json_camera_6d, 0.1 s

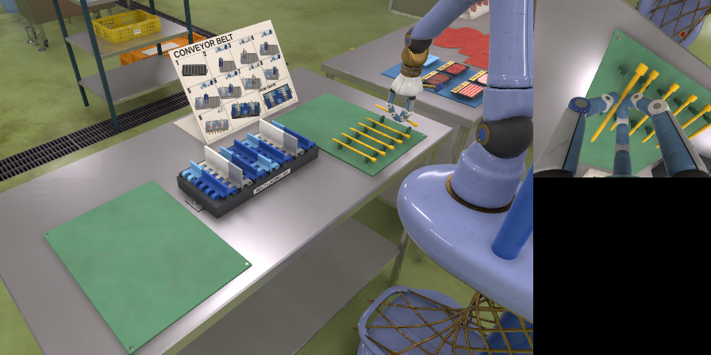R 425 -193 1313, 0 78 63, -72 43 -54, 1, tips 0 -13 146, 5 4 144, -5 4 145. Base. Camera 725, 0 -78 -62
{"arm": {"position": [0.425, -0.193, 1.313], "rotation": [0.689, 0.455, -0.564, -0.724, 0.434, -0.536], "gripper": 0.001, "thumb": [0.000, -0.013, 0.146], "index": [0.005, 0.004, 0.144], "middle": [-0.005, 0.004, 0.145]}, "base": [0.000, 0.000, 0.000]}

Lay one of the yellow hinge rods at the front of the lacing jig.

{"arm": {"position": [0.403, -0.179, 1.290], "rotation": [0.689, 0.454, -0.565, -0.725, 0.433, -0.536], "gripper": 0.017, "thumb": [0.000, 0.007, 0.134], "index": [-0.018, -0.010, 0.126], "middle": [0.018, -0.011, 0.125]}, "base": [0.000, 0.000, 0.000]}
